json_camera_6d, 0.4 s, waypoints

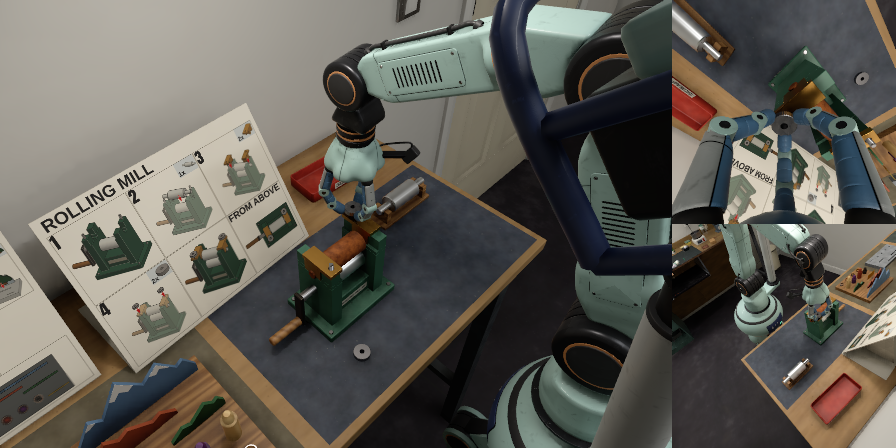R 29 -31 907, 0 68 73, -49 63 -60, 24, tips 0 -20 146, 18 10 146, -16 10 146. Base. Camera 820, 0 -69 -73
{"arm": {"position": [0.029, -0.031, 0.907], "rotation": [0.869, 0.363, -0.335, -0.494, 0.632, -0.597], "gripper": 0.024, "thumb": [0.000, -0.020, 0.146], "index": [0.018, 0.010, 0.146], "middle": [-0.016, 0.010, 0.146]}, "base": [0.000, 0.000, 0.000]}

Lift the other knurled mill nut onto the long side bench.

{"arm": {"position": [0.029, -0.032, 0.906], "rotation": [0.903, -0.311, 0.297, 0.430, 0.661, -0.615], "gripper": 0.009, "thumb": [0.000, -0.006, 0.140], "index": [0.003, 0.001, 0.138], "middle": [0.000, 0.000, 0.138]}, "base": [0.000, 0.000, 0.000]}
